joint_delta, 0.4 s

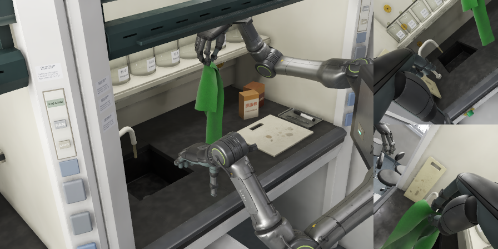R joints 61 55 96 84 -96 -3, 669 -337 512, 18 18 -97, 68 68 26, 0, tips 19 49 147, 25 66 149, 5 67 149, -15 62 145, -33 64 130. L joints 50 32 104 68 -96 -11, 686 203 344, 15 -20 -97, -55 80 -25, 114, tips 18 13 147, 25 -124 148, 5 -125 149, -15 -125 145, -33 -123 122. Torso joints 797. Camera 621 1296 1117, 8 -88 -47, -100 -7 -5

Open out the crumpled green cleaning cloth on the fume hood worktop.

Rt500505499i500494498m500499500r500501500l500501500 Li500500500
